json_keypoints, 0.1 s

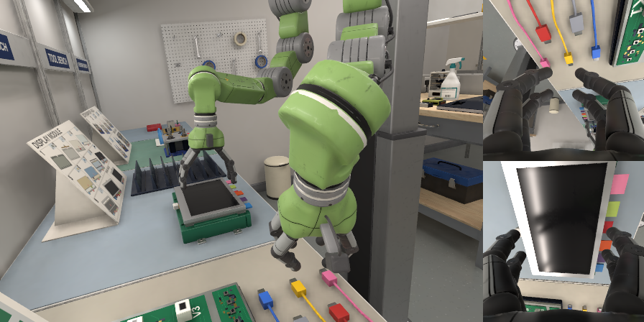R 452 64 92, 10 1 -99, -99 -10 -10, 122, tips 18 -69 147, 18 69 147, -18 68 147, -18 -69 147. L 339 459 99, -9 -44 -90, 98 -21 0, 31, tips 18 23 146, 18 -23 146, -18 -23 146, -18 22 146. Base. Camera 494 805 371, -18 -94 -30, -97 22 -10
{"right": {"points": [440.2, 62.3, 211.6, 522.4, 70.8, 99.4, 382.1, 56.7, 85.1], "thumb": [18.4, -69.1, 146.8], "index": [18.4, 68.6, 147.0], "middle": [-18.4, 68.4, 146.9], "ring": [-18.4, -68.8, 146.9]}, "left": {"points": [350.1, 511.6, 206.2, 364.1, 454.1, 98.8, 314.6, 464.6, 98.7], "thumb": [18.3, 23.2, 146.5], "index": [18.4, -23.4, 146.2], "middle": [-18.4, -23.2, 146.1], "ring": [-18.4, 22.2, 146.1]}, "base": [0.0, 0.0, 0.000]}

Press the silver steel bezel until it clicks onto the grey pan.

{"right": {"points": [457.1, 64.8, 200.4, 529.7, 72.7, 81.8, 389.1, 58.6, 79.0], "thumb": [18.4, -68.4, 146.7], "index": [18.4, 68.5, 147.1], "middle": [-18.4, 68.0, 147.0]}, "left": {"points": [349.9, 511.7, 206.2, 363.9, 454.1, 98.8, 314.3, 464.6, 98.7], "index": [18.4, -23.2, 146.2], "middle": [-18.4, -23.3, 146.1], "ring": [-18.4, 22.3, 146.0]}}
